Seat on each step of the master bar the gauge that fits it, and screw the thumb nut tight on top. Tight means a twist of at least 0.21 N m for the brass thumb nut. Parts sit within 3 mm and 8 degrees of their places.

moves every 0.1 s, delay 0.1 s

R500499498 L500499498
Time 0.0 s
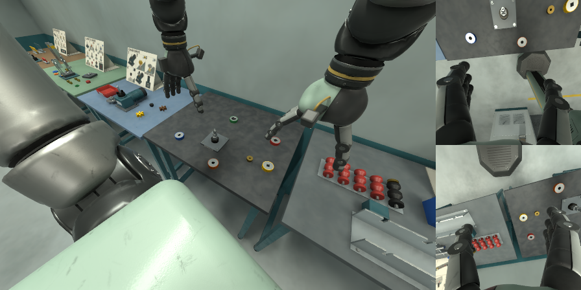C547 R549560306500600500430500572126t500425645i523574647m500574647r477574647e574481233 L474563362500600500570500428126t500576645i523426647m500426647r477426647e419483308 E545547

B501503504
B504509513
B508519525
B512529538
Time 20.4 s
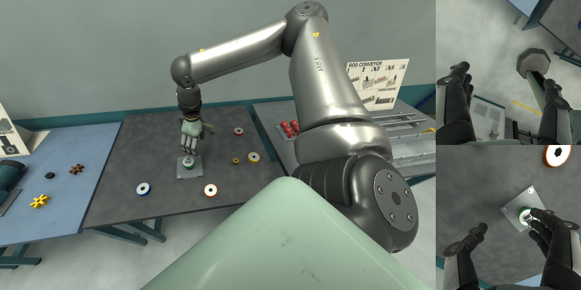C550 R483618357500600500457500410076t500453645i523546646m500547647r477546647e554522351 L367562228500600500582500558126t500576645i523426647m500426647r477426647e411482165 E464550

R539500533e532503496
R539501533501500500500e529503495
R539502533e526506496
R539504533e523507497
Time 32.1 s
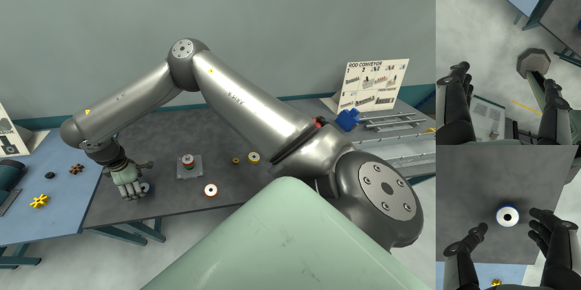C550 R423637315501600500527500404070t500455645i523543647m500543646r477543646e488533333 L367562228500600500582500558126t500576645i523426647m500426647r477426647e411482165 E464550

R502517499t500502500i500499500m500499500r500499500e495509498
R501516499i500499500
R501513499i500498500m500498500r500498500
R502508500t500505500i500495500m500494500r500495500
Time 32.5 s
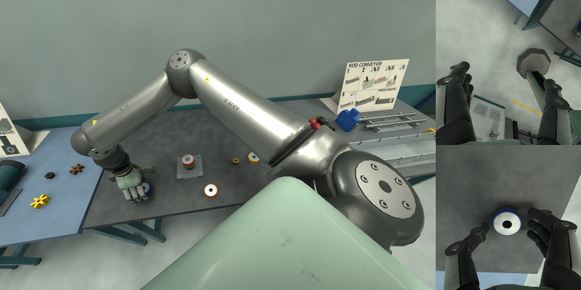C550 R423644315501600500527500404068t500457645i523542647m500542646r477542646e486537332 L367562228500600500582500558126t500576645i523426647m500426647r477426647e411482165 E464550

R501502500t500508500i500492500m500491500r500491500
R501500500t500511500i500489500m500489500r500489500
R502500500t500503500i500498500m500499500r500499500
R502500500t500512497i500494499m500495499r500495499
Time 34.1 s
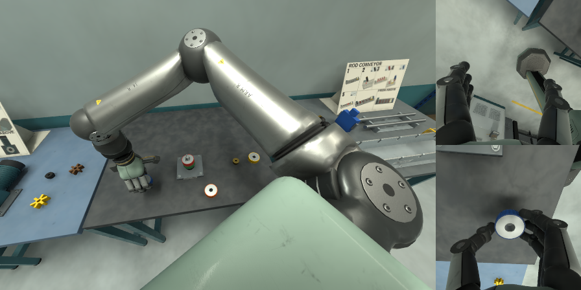C550 R431628320500600500527500404049t500469645i523527646m500535647r477527646e497526338 L367562228500600500582500558126t500576645i523426647m500426647r477426647e411482165 E464550

R535472523t500508499m500486498e536478514
R537476525t500509498r500499500e538483514
R538479526t500510498e539487514
R538483526e539490512
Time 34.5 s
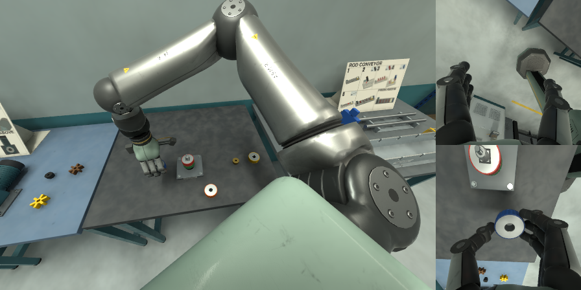C550 R447618331500600500527500404049t500468645i523527646m500535647r477527645e515518345 L367562228500600500582500558126t500576645i523426647m500426647r477426647e411482165 E464550

R540487526r500498500e540493510
R539492525e538496509
R536497523e534499508
R528503517e524503506
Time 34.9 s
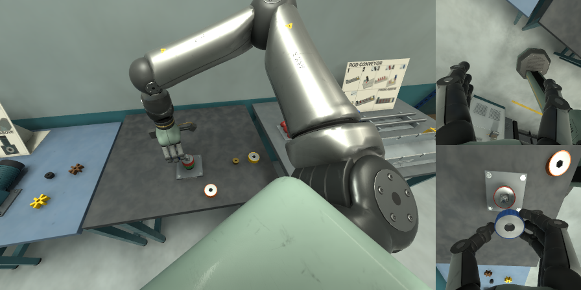C550 R463614342500600500527500404049t500468645i523527646m500535647r477527646e532516349 L367562228500600500582500558126t500576645i523426647m500426647r477426647e411482165 E464550

R518509510e513506505
R508508505e504505503
R503504501
Rt500509498i500498500r500499500
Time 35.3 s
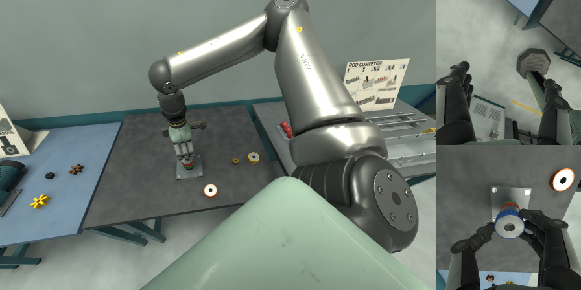C550 R468618345500600500527500404049t500468645i523527646m500535647r477527646e536518350 L367562228500600500582500558126t500576645i523426647m500426647r477426647e411482164 E464550

R501498499
hold
R501500499500500501500m500487498
R501505498498500502500
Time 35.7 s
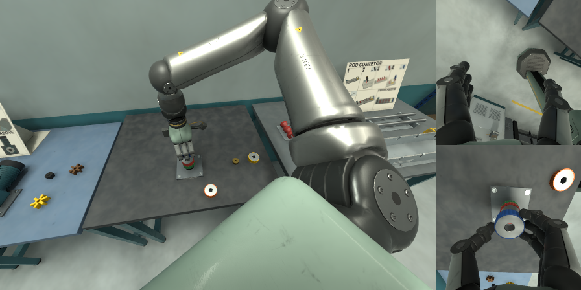C550 R468618345500600500527500404049t500468645i523527646m500535647r477527646e536518350 L367562228500600500582500558126t500576645i523426647m500426647r477426647e411482165 E464550

R501508497498500502500i500499500
R501509498t500508498r500499500
R501509499
R501509499
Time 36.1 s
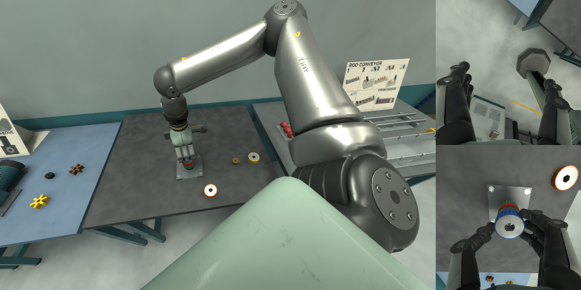C550 R468623344498600498527499404049t500468645i523528646m500535647r477527646e537521351 L367562228500600500582500558126t500576645i523426647m500426647r477426647e411482164 E464550

R501508499
R502507500
R502507500
R501507500
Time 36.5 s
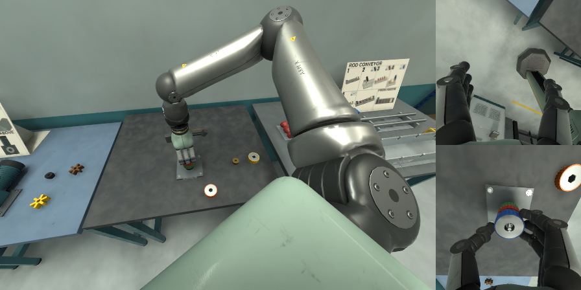C550 R468626344498600498527499404049t500468645i523527646m500534647r477527646e536523352 L367562228500600500582500558126t500576645i523426647m500426647r477426647e411482165 E464550

R501505500
hold
hold
R502501500t500505499m500494499r500499500
R502501500500499500500t500501500i500500501m500500501r500500501
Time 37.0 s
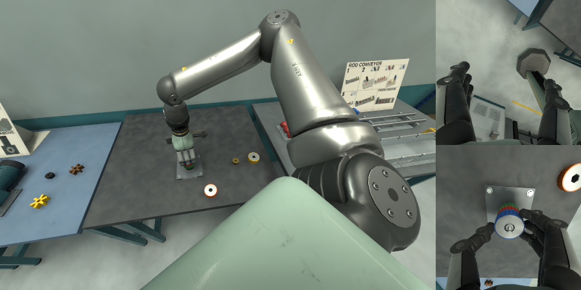C550 R467628344498600498527499404049t500468645i523527646m500535647r477527646e536524352 L367562228500600500582500558126t500576645i523426647m500426647r477426647e411482165 E464550

R502500500500498500500t500499500i500501500m500501500r500501500
Ri500501500r500501500
R501500499t500499500i500501500m500500499r500501500
R501498499m500499500
R503491499501500499500t500497500i500504500m500503500r500503500
